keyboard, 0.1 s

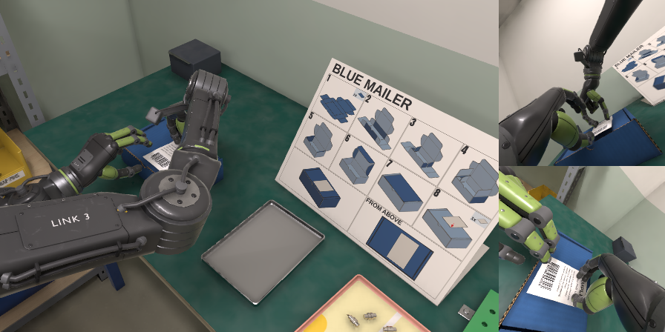R -151 626 738, 0 100 1, -56 -1 83, 30, tips 15 23 124, 23 68 125, 6 69 125, -10 41 64, -21 40 58. L -231 592 660, 62 50 61, -35 87 -35, 46, tips 16 -16 124, 24 -77 125, 7 -77 125, -10 -40 66, -21 -39 60. Base. Camera 1506, 0 69 73, 100 0 0

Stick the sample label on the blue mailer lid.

R> d1 r6 w1 z2 L> a6 r4 w3 k1 q1 j1 z3 thumb -1 1 0 index 0 -1 0 middle 0 -1 0
